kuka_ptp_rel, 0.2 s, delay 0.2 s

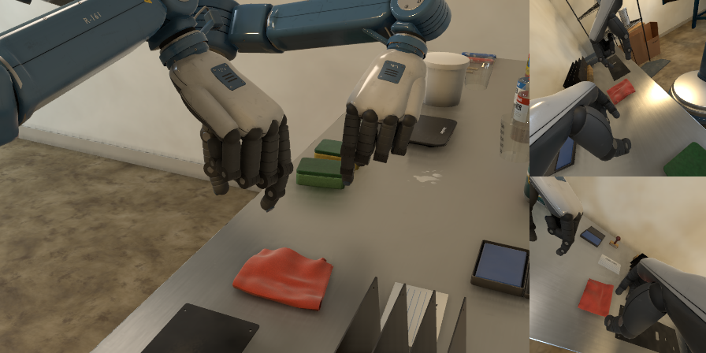R joints 78 8 -84 102 44 -101 94, 669 153 145, -3 0 -100, 99 -11 -3, 35, tips 21 27 177, 22 105 178, 9 62 105, -14 57 94, -31 55 84. L joints 55 43 -37 68 96 -100 -67, 755 388 102, -15 -2 -99, -4 100 -2, 34, tips 21 -28 177, 21 -105 179, 9 -62 106, -14 -57 94, -30 -55 85. Torso joints 459. Camera 1021 -496 530, -40 80 -44, 90 44 -1

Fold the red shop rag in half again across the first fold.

R: PTP_REL {A1 -0.43, A2 -1.29, A3 -0.50, A4 -2.24, A5 -0.88, A6 1.44, A7 -0.84}
R: GRIP(24.3)
R: SET_thumb({thumb_x 0.1, thumb_y 1.3, thumb_z 0.0})
R: SET_index({index_x 0.1, index_y -3.1, index_z 0.0})
L: PTP_REL {A1 -0.01, A2 0.01, A3 0.00, A4 0.06, A5 0.00, A6 0.01, A7 0.05}
L: GRIP(34.2)
